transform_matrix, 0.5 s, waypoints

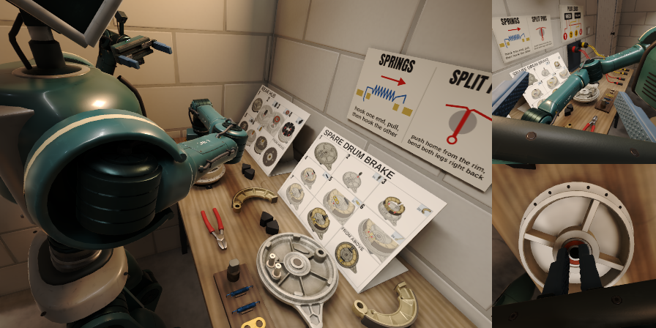R 415 215 946, 4 7 -100, 89 -46 0, 14. L 285 268 1310, 27 -96 -7, -93 -25 -25, 110. Base. Camera 12 -511 1454, 55 64 -54, 78 -62 7
right matrix: 0.455 0.890 0.038 0.415 0.887 -0.456 0.071 0.215 0.080 0.002 -0.997 0.946; gripper: 0.014
left matrix: -0.226 -0.935 0.274 0.285 -0.135 -0.249 -0.959 0.268 0.965 -0.254 -0.070 1.310; gripper: 0.110
base: 0.000 0.000 0.000

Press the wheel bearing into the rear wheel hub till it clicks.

right matrix: 0.452 0.891 0.040 0.415 0.887 -0.454 0.081 0.214 0.090 -0.001 -0.996 0.935; gripper: 0.017
